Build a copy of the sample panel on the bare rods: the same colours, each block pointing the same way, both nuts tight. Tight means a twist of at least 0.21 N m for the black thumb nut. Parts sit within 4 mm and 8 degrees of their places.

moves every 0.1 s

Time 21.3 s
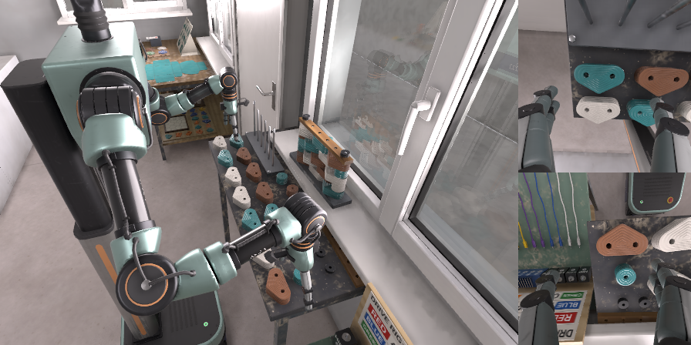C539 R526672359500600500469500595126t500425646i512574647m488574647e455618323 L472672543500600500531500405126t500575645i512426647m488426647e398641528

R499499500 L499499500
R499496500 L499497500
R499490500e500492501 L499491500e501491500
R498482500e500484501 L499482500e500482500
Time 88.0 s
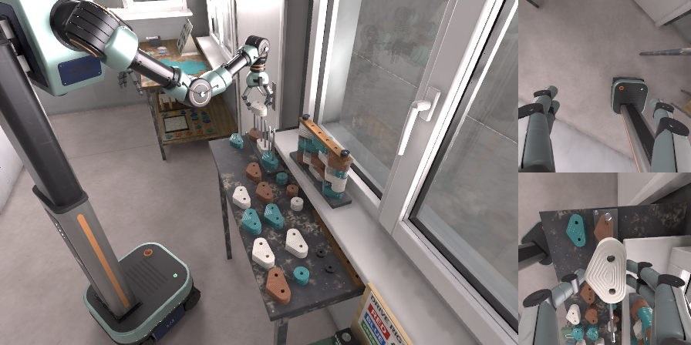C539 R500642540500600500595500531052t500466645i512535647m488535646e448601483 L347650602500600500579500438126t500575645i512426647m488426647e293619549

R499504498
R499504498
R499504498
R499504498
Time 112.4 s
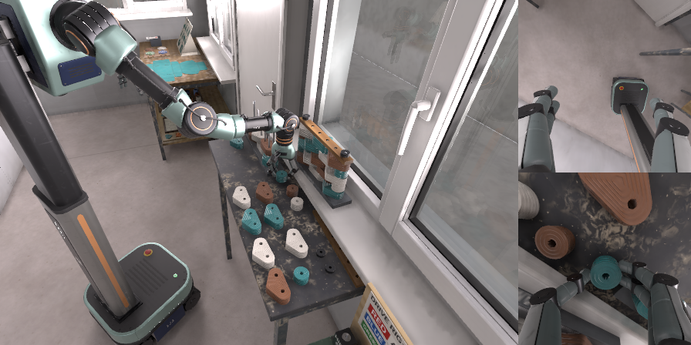C539 R525683480500600500412500548036t500473645i512527646m488527646e457605441 L347650602500600500579500438126t500575645i512426647m488426647e294619549

R498465500
R496457500500500499500t500514496i500489497m500489497
R495453500t500516495i500487497m500488497
R495453500
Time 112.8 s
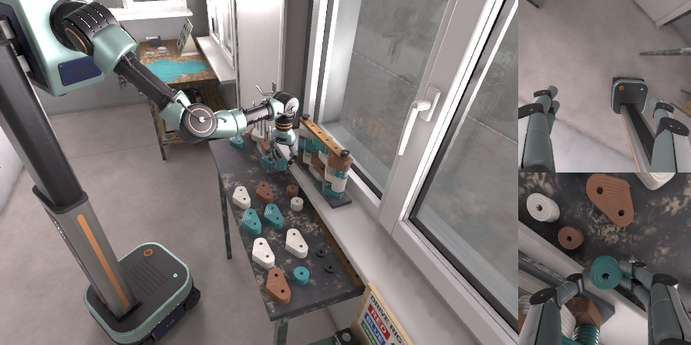C539 R524667480501600500412501548036t500473645i512527647m488526646e458603433 L347650602500600500579500438126t500575645i512426647m488426647e294619549

R495452501501499500500
R493453503501499499500
R491453507
R489456512500499499500
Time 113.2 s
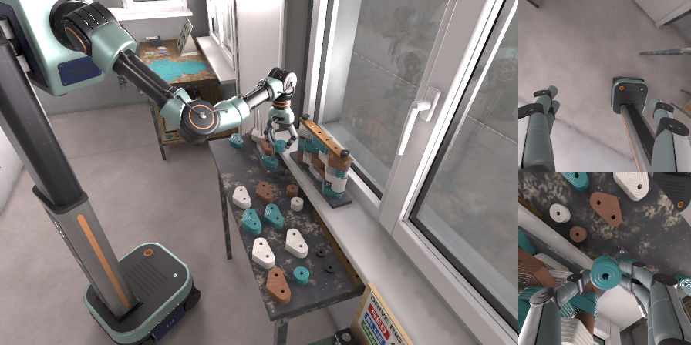C539 R521647482503600501412502547036t500473645i512526647m488526646e461598427 L347650602500600500579500438126t500575645i512426647m488426647e294619549

R487460520
R485469529500498499500
R484478537
R484487541500498500500
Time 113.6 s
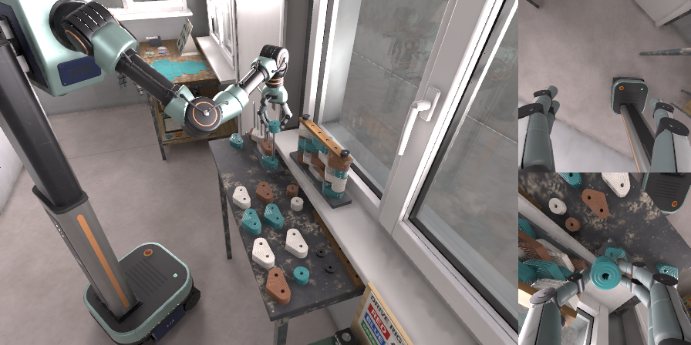C539 R517635491504600501411503545036t500473645i512526647m488526646e462599436 L347650602500600500579500438126t500575645i512426647m488426647e294619549

R484492543500498500500
R484496543500498500500
R485498544500498500500
R486500545500498500500
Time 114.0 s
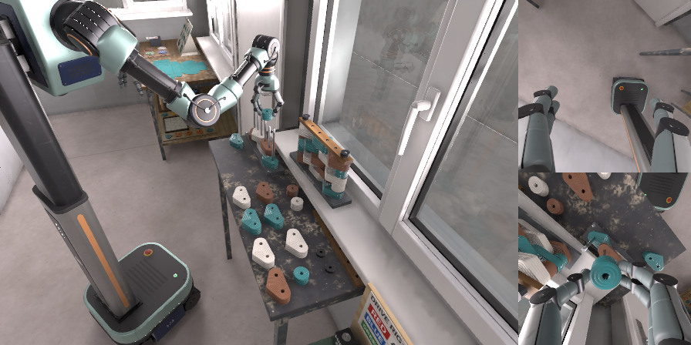C539 R510633512504600501409503542036t500473645i512526647m488526646e457604456 L347650602500600500579500438126t500575645i512426647m488426647e294619549

R486500546500498501500
R485498546500498501500
R486497544500498501500
R487497544500498501500
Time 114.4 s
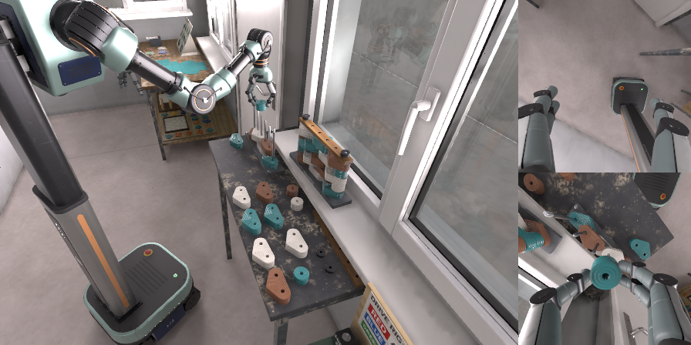C539 R504633531502600501408502540036t500473645i512526647m488526646e452602475 L347650602500600500579500438126t500575645i512426647m488426647e294619549

R488499544500498501500
R488500544
R489501541500499500500
R491501536500499500500
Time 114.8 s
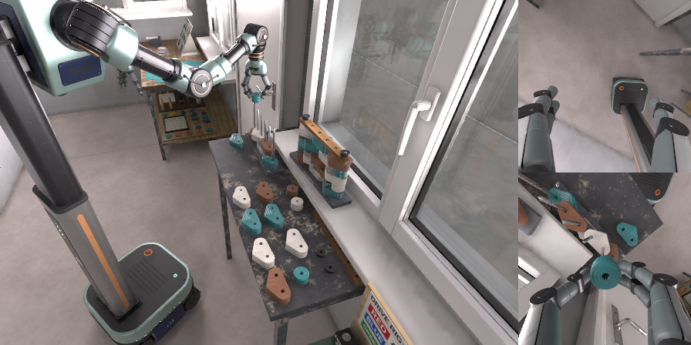C539 R499633550501600500407501538036t500473645i512526647m488526646e448594491 L347650602500600500579500438126t500575645i512426647m488426647e293619549

R493503528
R496507517
R498508508
hold
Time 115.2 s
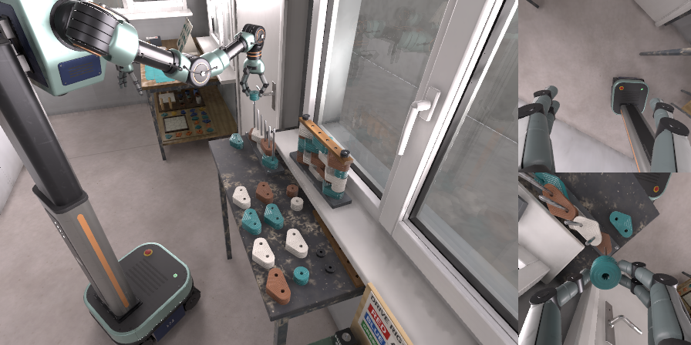C539 R497636559501600500407501537036t500473645i512526647m488526646e446589497 L347650602500600500579500438126t500575645i512426647m488426647e293619549

hold
R499499498
hold
hold
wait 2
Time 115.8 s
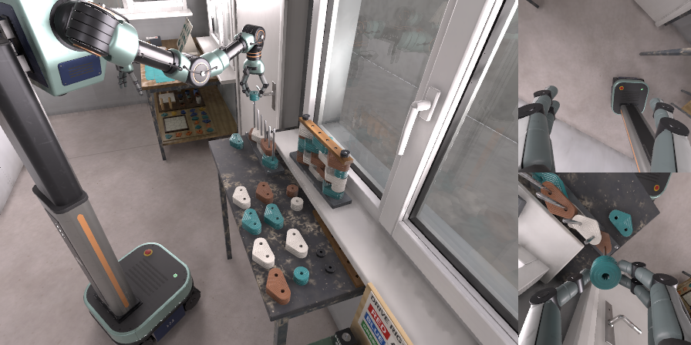C539 R497636559501600500407501537036t500473645i512526647m488526646e446589497 L347650602500600500579500438126t500575645i512426647m488426647e293619549

R499500498
R499502499
R499504499
R500504499
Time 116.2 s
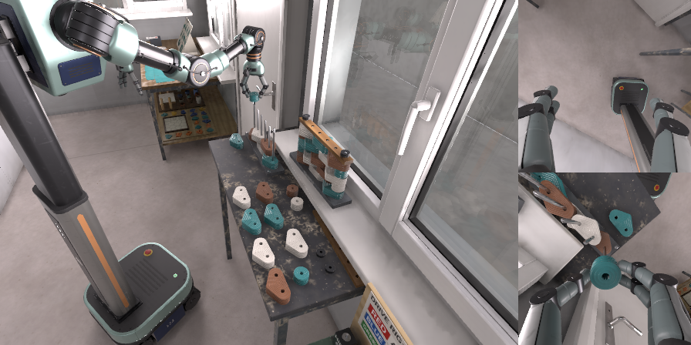C539 R497638559501600500407501537036t500473645i512526647m488526646e446589497 L347650602500600500579500438126t500575645i512426647m488426647e293619549

R500504498
R500504498
R499505498
R499504499
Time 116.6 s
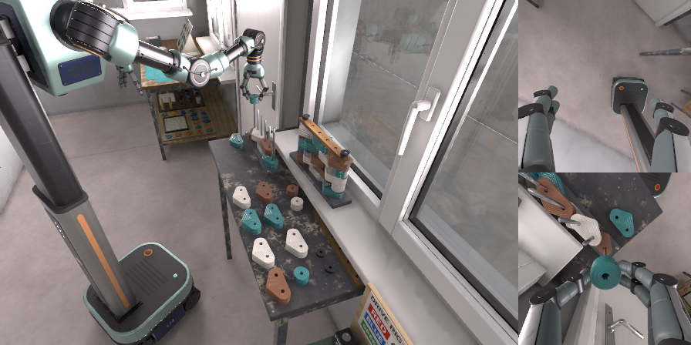C539 R497640559501600500407501537036t500473645i512526647m488526646e446590497 L347650602500600500579500438126t500575645i512426647m488426647e293619549

R499503499
hold
hold
hold
R500503498
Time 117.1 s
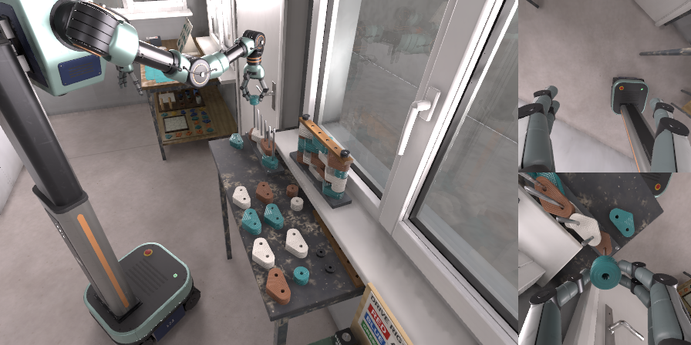C539 R497641559501600500407501537036t500473645i512526647m488526646e446590497 L347650602500600500579500438126t500575645i512426647m488426647e293619549

R500509498
R500515498
R500520498
R500524498
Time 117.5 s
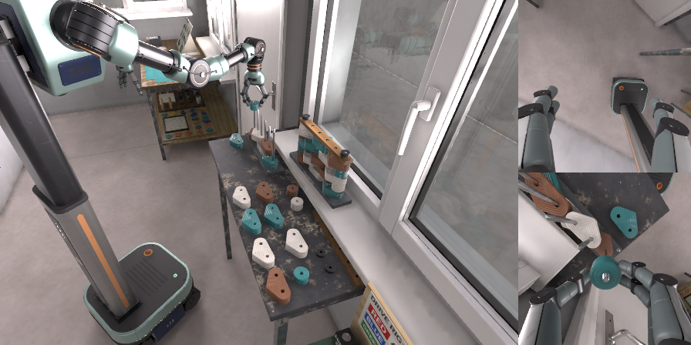C539 R497649559501600500407501537036t500473645i512526647m488526646e446590497 L347650602500600500579500438126t500575645i512426647m488426647e293619549

R499525499
R499526500
R499526500
R500524499
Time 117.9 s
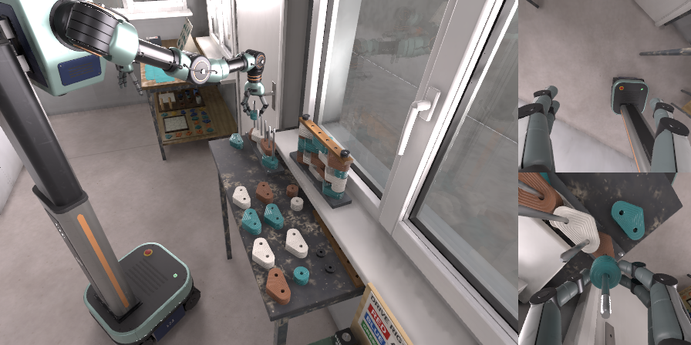C539 R497659559501600500407501537036t500473645i512526647m488526646e447588498 L347650602500600500579500438126t500575645i512426647m488426647e293619549

R500520499
R500513499
R499506499e509470511
R499501498e506477508
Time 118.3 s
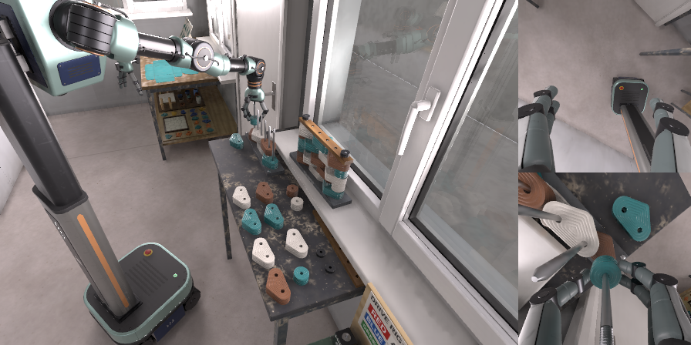C539 R497666559501600500407501537036t500473645i512526647m488526646e450578502 L347650602500600500579500438126t500575645i512426647m488426647e293619549

Re503490503
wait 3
R499498498
hold
hold
Rt500513496i500489497m500490497
Rt500505499i500495499m500496499
Rt500499500i500501500m500501500
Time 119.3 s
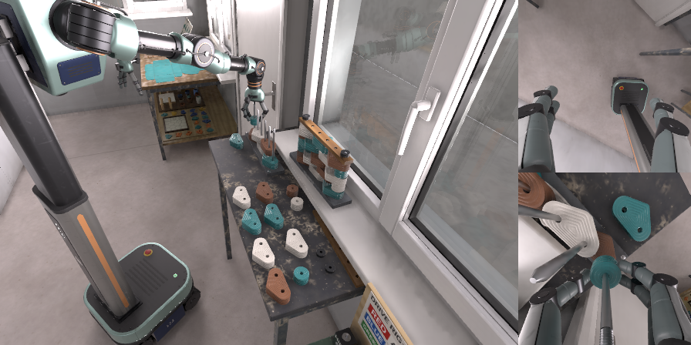C539 R497666559501600500407501537036t500473645i512527647m488527646e450575503 L347650602500600500579500438126t500575645i512426647m488426647e293618549

Rt500498500i500502500m500502500
Rt500497500i500503500m500503500
R498499497t500496500i500504500m500504500
Rt500494500i500506500m500505500
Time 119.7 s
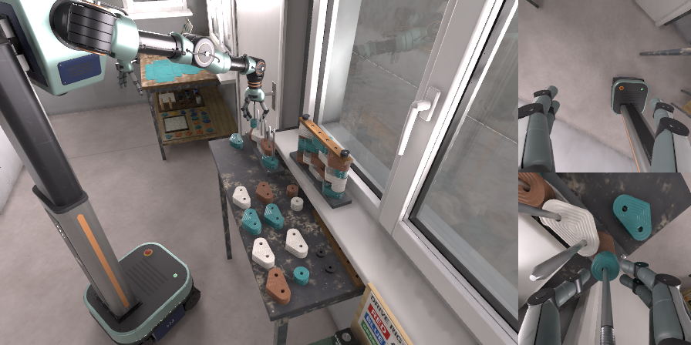C539 R498667559501600500407501537043t500470645i512530647m488530646e450575503 L347650602500600500579500438126t500575645i512426647m488426647e293618549

Ri500505500m500504500
Ri500503500m500503500
hold
Rt500499500
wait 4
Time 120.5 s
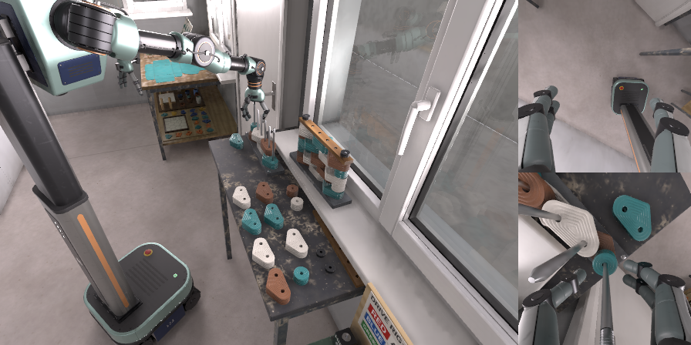C539 R497667559501600500407501537052t500465645i512535647m488534646e450575503 L347650602500600500579500438126t500575645i512426647m488426647e293618549

R499493498e494523492
R499489497e491535487
R498488495
R498481496
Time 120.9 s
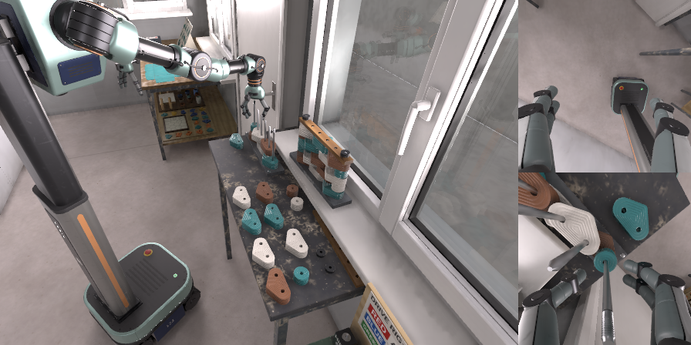C539 R498663559501600500407501537052t500465645i512535647m488534646e448585499 L347650602500600500579500438126t500575645i512426647m488426647e293618549

R498471497
R499461497
R500454495
R501452487
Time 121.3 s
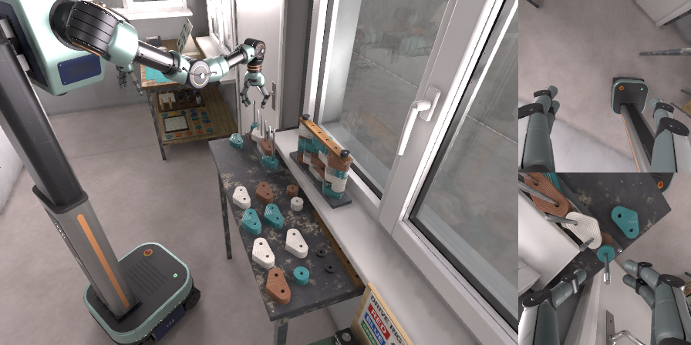C539 R498649558501600500407501537052t500465645i512535647m488534646e446590496 L347650602500600500579500438126t500575645i512426647m488426647e293618549

R501458477500501500500
R503470466500502499500
R505480456500503499500
R507490451500503499500
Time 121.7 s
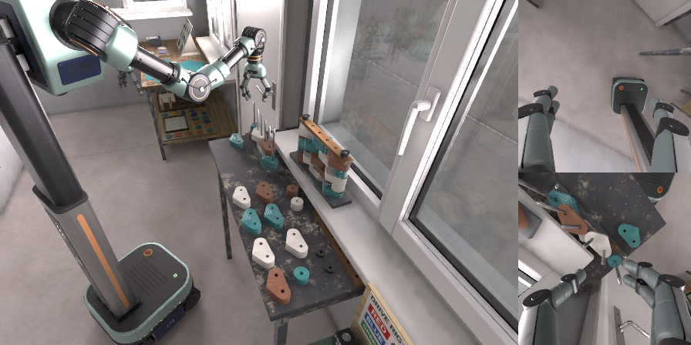C539 R499634543503600501408502540053t500465645i512535647m488534646e447598487 L347650602500600500579500438126t500575645i512426647m488426647e293618549

R508496450500503499500
R509499451500503499500
R509500451500503499500
R511501450500503499500
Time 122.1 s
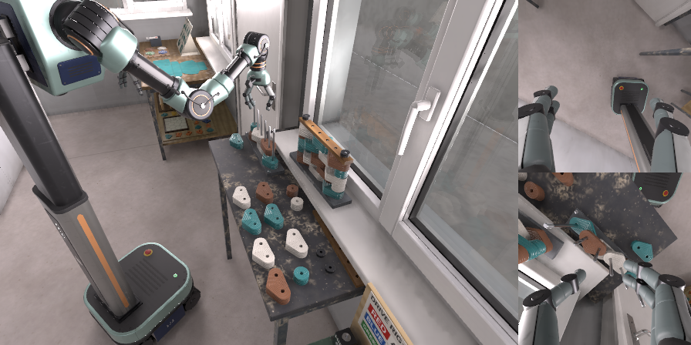C539 R503634525505600501410504543053t500465645i512535647m488534646e451605469 L347650602500600500579500438126t500575645i512426647m488426647e293618549

R511501450
R512501450499502500500
R512502452499503500500
R513504451499503500500
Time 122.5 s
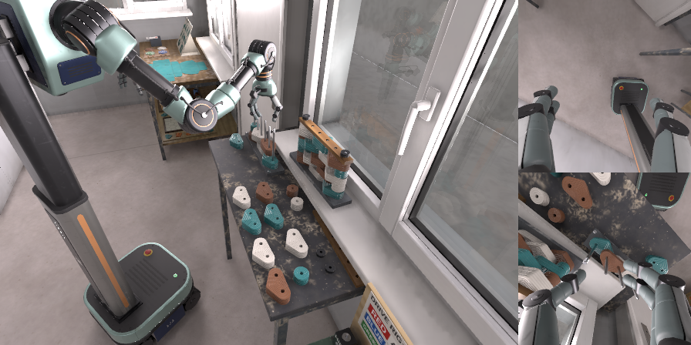C539 R509635502506600500412505547053t500465645i512535647m488534646e457605447 L347650602500600500579500438126t500575645i512426647m488426647e293618549

R514506452499502500500
R515508452499502500500
R515509453500502501500
R516511454500502501500
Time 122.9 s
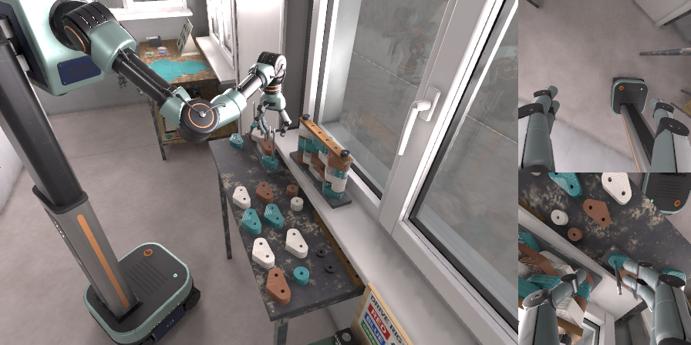C539 R516639482505600499413505550053t500465645i512535647m488534646e461597425 L347650602500600500579500438126t500575645i512426647m488426647e294618549

R518514455500502501500
R518517455500502501500
R517519456501502501500
R517521458501502501500
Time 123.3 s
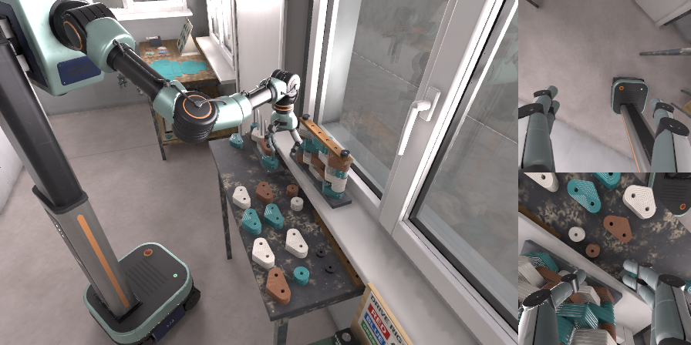C539 R524647464503600500415503552053t500465645i512535647m488534646e463586411 L347650602500600500579500438126t500575645i512426647m488426647e294618549

R517523460500502501500
R517526463500502501500
R516530467500502501500
R516536473500502501500
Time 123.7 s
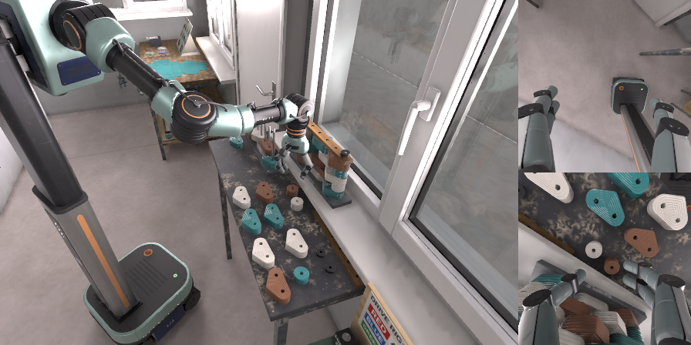C539 R531658450501600500416501554053t500465645i512535647m488534646e463586410 L347650602500600500579500438126t500575645i512426647m488426647e294618549

R515541481
R510540489
R505535496500500500500
R501527500
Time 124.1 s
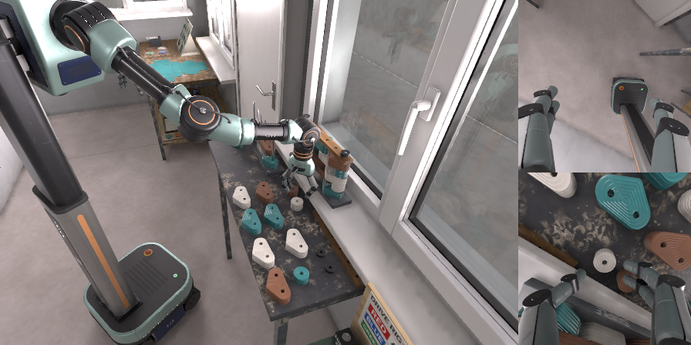C539 R536676444499600501417499556053t500465645i512535647m488534646e463593422 L347650602500600500579500438126t500575645i512426647m488426647e294618549

R499520501
R499511500
R499504500
hold
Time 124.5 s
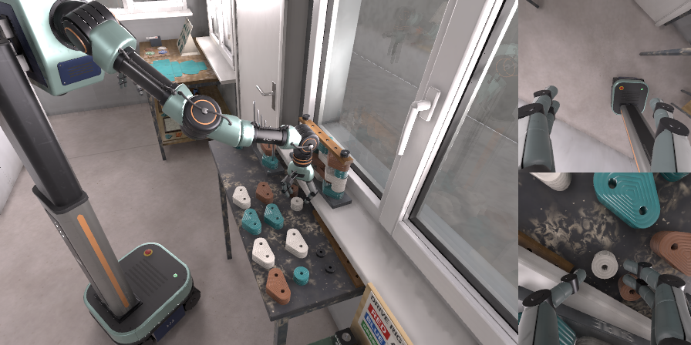C539 R536681445500600500417500555053t500465645i512535647m488534646e463595427 L347650602500600500579500438126t500575645i512426647m488426647e294618549

hold
Rt500501500i500498500m500499500
R498499500t500503500m500498500
R498501500t500501500i500499500m500500501
R498502499i500499500m500499500
